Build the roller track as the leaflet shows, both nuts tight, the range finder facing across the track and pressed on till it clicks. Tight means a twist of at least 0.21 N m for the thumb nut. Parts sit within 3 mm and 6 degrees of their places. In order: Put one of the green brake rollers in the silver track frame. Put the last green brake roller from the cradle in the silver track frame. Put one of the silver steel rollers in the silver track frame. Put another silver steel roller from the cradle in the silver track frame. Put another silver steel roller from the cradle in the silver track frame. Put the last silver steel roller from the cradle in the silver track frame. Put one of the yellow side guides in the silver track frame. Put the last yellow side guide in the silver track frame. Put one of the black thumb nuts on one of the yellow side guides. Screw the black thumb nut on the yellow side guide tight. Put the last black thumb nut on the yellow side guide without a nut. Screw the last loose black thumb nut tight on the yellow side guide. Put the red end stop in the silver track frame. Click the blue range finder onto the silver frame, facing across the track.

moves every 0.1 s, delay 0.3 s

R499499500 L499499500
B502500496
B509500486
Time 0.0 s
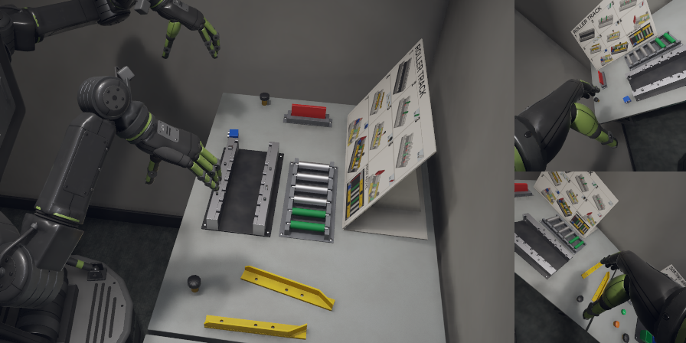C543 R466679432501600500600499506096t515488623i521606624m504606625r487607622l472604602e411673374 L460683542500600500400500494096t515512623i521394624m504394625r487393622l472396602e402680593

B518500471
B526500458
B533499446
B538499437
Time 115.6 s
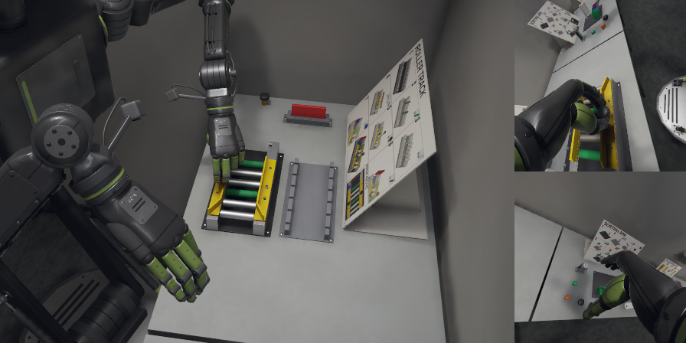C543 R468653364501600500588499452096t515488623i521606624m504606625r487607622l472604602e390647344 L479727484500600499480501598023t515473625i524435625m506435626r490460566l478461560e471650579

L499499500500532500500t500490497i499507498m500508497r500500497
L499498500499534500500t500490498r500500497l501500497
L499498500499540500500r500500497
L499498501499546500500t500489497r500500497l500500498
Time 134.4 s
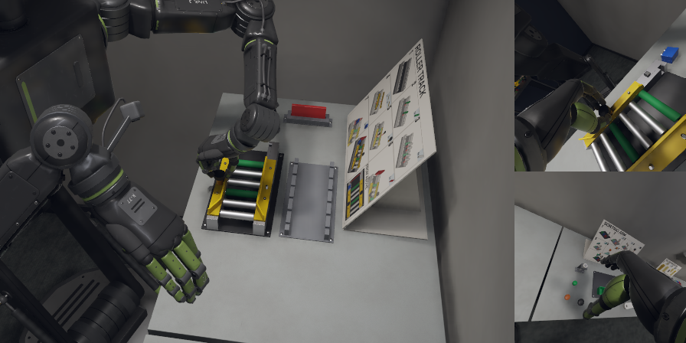C543 R467653364501600500588499452096t515488623i521606624m504606625r487607622l472604602e390647344 L479727483500600499586500449019t521469624i523434625m506437625r490457556l478458551e497656538

L501498501500527499500
L502498501500513499500t486477491
Lt484477491i498516495
hold
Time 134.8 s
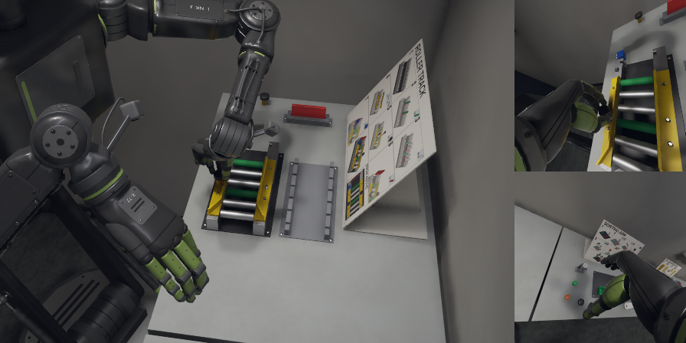C543 R467653364501600500588499452096t515488623i521606624m504606625r487607622l472604602e390647344 L478727483499600500536500407017t525468624i524435625m505438625r490457556l478458551e499654526

Lt483477491
Lt492488497i499508498m501505498
L502497501t500500499i499500500m500501500
L502495501t500502500i500498500m500498500
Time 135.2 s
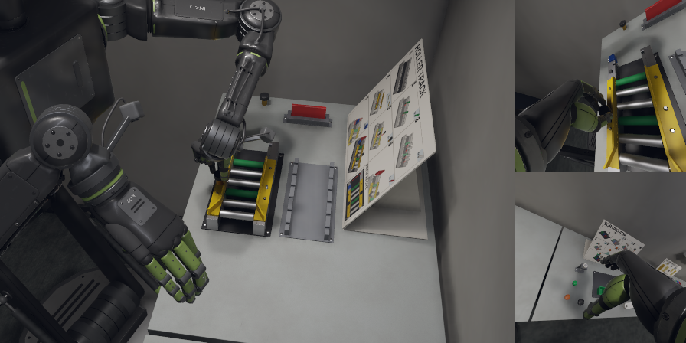C543 R467653364501600500588499452096t515488623i521606624m504606625r487607622l472604602e390647344 L478727483499600500526501403017t525468624i524434625m505438625r490457556l478458551e500653524

L502492501t500504500i500496500m500496500e501492500
L501485501t497511500i500490499m500489499r500501502l500501501e502483500
L499476501t494512501i500491500m501487500r500503503l501503503e502476500
L499466501t493509500i500495500m501491500r500502506l501502506e502472502
L499458501t494504500r500501504l501502505e500463503
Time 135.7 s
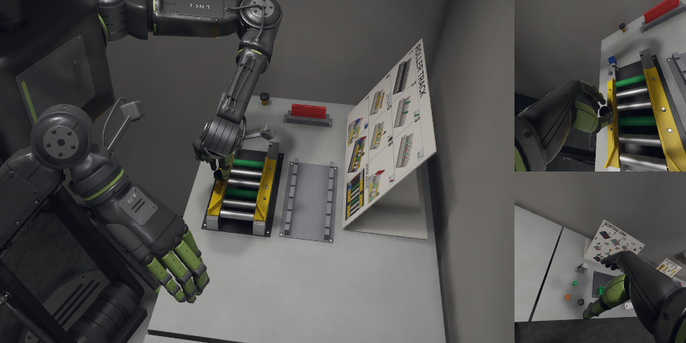C543 R468653364501600500588499452096t515488623i521606624m504606625r487607622l472604602e390647344 L479724483500600500525500403024t525471624i524431626m504434625r490457556l478458551e500652524

L499456501t496502500m501500500l500500502e498465503
L499460500r500500502l500500502e497471503
L499470501l500500502e496475501
L500480501t499500500r500500502e497481500
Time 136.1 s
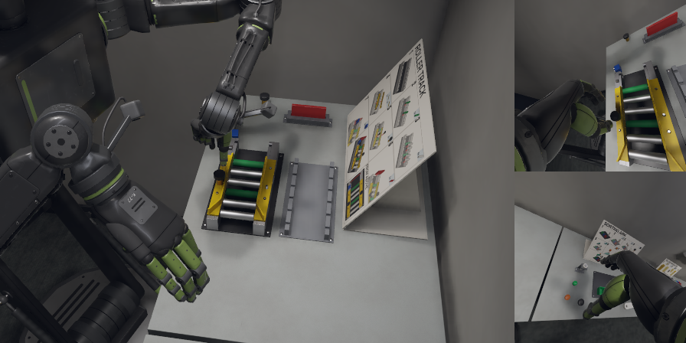C543 R467653364501600500588499452096t515488623i521606624m504606625r487607622l472604602e390647344 L479708483500600499525499403043t517482624i524424625m505424625r490459561l479461556e500639525

L500490501r500500502l500500502e498490499
L499495500r500500502
L499497500r500500502
hold
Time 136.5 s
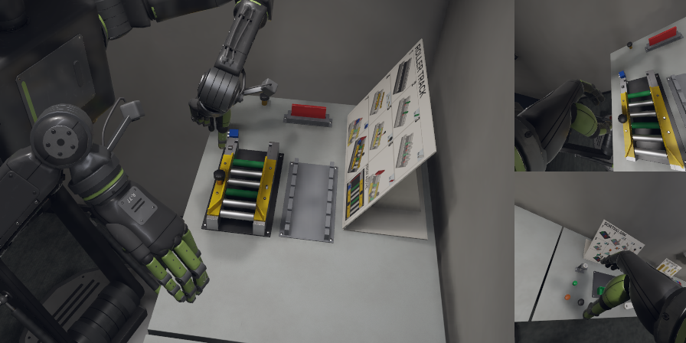C543 R467653364501600500588499452096t515488623i521606624m504606625r487607622l472604602e390647344 L479697484500600500525500403044t516483624i524424625m506424625r490459563l478461558e499627526

hold
hold
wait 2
L500500502
hold
